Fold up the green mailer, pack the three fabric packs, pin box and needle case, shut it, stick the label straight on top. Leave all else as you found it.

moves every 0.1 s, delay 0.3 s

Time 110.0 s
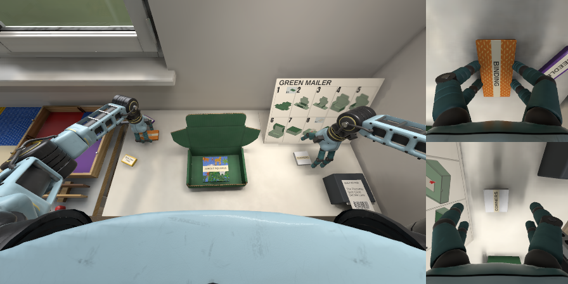C563 R605651317499600500506500400112t519435631i519564632m481564631r481436631e625557254 L419671350500600500494500600048t519531630i519467631m481467631r481532631e402588280 E500562

R498535500t500512500m500488500r500512500 L498459501t500478494i500535488m500534488r500467488
R499532501500500499500t500511500i500490500m500489500r500511500 L499452498t500480495i500533490m500532490r500469490
R499527500t500504500i500491500m500496500r500504500 L504452491t500481495i500532490m500531490r500470490
R499522500t500505500i500497500m500496500r500504500 L510458481i500531491m500530491r500471491
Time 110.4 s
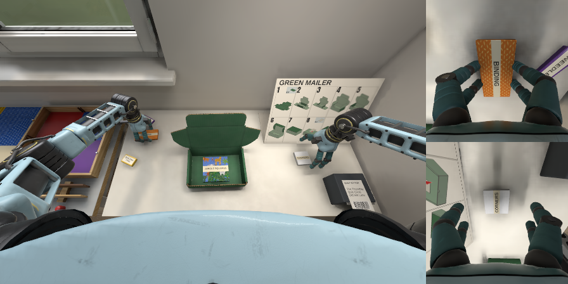C563 R604657317500600500507500400100t519443631i519558632m481558632r481442631e624560257 L419666350500600500494500600048t519531630i519467631m481467631r481532631e399586279 E500562

R500520499t500504500i500497500m500496500r500504500 L520470465t500482496m500529492r500472492
R501518499i500497500 L528481450i500530492
R501512498t500507500i500489500m500490500r500511500 L532489437499501500500
Rt500501500i500498500m500498500r500502500 L534492431
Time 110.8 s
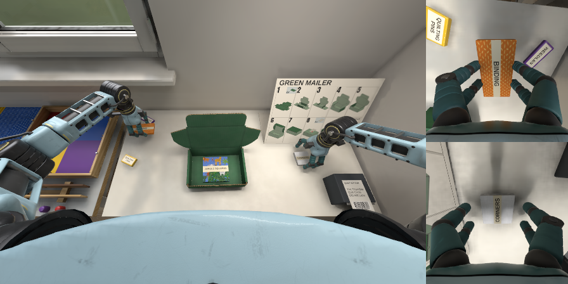C563 R604667317500600499506499400083t519451631i519550632m481551631r481449631e621563261 L421651346499600501494499600049t519531630i519466631m481467631r481532631e392581275 E500562

Rt500506500i500491500m500490500r500510500 L537491428499501499500
Rt500497500i500503500m500503500r500497500 L541489429
L546488436498501499500t500483496i500529491m500528492r500473492
L552490446
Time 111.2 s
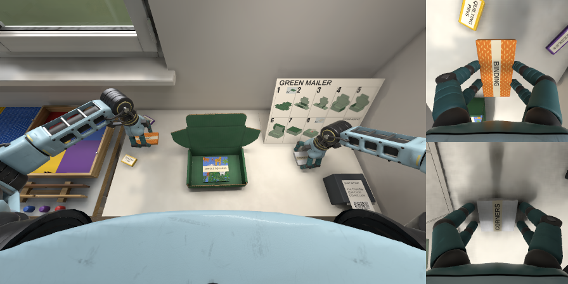C563 R605671317500600500507499400073t519455631i519544632m481544631r481456631e621565262 L431647326499600501495499600049t519531630i519466631m481467631r481532631e384578265 E500562

Ri500503499 L563496463
L573502479499501499500
L581506493
L585507500499502499500
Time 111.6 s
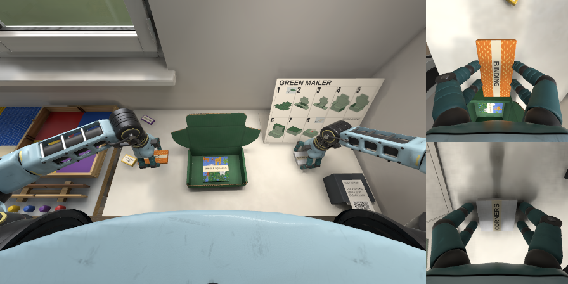C562 R605671317500600500507500400077t519453631i519546632m481546632r481454632e621565262 L448643305499600501496499600049t519531630i519466631m481467631r481532631e386581264 E500562

L584506503
L579505504
L570507504501501500500
L560511503
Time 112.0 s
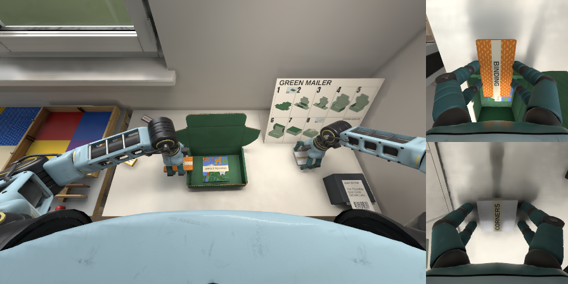C563 R604671317501600500507500400078t519453631i519547631m481547631r481454631e621565262 L475646302500600499497501600049t519531630i519466631m481467631r481532631e407596276 E500562

L542523502
L525534501
L510542500
L503542500
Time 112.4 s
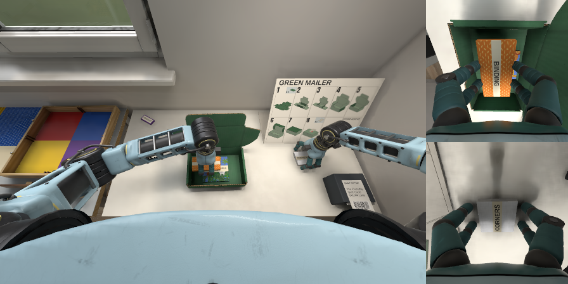C563 R604671317500600500507500400078t519453631i519547631m481547631r481454631e620565262 L499649304499600499498501600049t519531630i519466631m481467631r481532631e427600283 E500562

L499535500
L498526499
L497515499
L498507500
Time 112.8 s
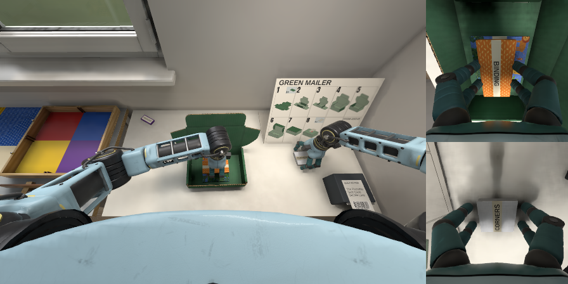C563 R604671317500600500507500400078t519453631i519547631m481547631r481454631e620565262 L504662304499600499498501600049t519531630i519466631m481467631r481532631e432603281 E500562

hold
hold
hold
hold
